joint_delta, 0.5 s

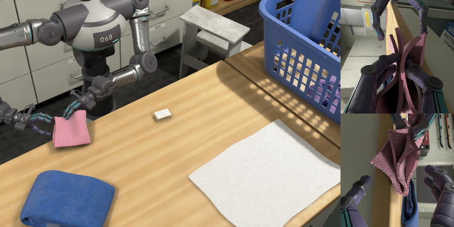R joints 23 103 98 107 -134 57 20, 256 -326 15, 76 64 -14, 11 9 99, 62, tips 0 -37 96, 8 36 97, -8 36 97. L joints 39 -10 107 85 -154 -23 9, 266 -260 32, 24 -96 -15, -4 15 -99, 4, tips 0 12 98, 8 -4 98, -8 -4 98. Torso joints 299. Camera 1234 -649 1076, -53 46 -71, 61 79 5

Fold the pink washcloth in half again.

R525484545520495427530501i500500500m500500500 L500500500500500500500496t500478488i500517491m500515492
